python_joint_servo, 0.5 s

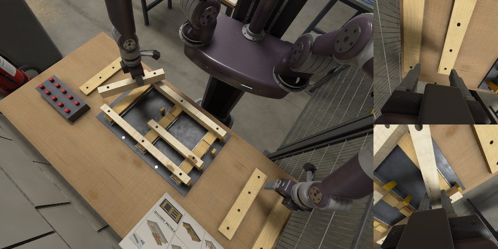R joints 36 19 27 127 -3 6 6, 269 -340 136, -1 0 -100, -63 -78 1, 27. L joints 24 34 25 95 -1 26 -33, 419 348 123, -1 1 -100, -18 -98 -1, 74. Torso joints 789. Base. Camera 582 7 768, -34 -11 -93, -47 88 7
right.servo_j([0.624, 0.340, 0.480, 2.211, -0.052, 0.112, 0.111])
right.gripper.move(0.027)
left.servo_j([0.413, 0.595, 0.439, 1.658, -0.024, 0.450, -0.576])
left.gripper.move(0.074)
torso.move(0.789)
base.move(0.000, 0.000, 0.000)

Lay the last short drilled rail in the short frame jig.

right.servo_j([0.187, 0.342, 0.451, 2.294, 0.196, 0.063, 0.692])
right.gripper.move(0.017)
left.servo_j([0.240, 0.844, 0.413, 1.431, -0.008, 0.446, -0.418])
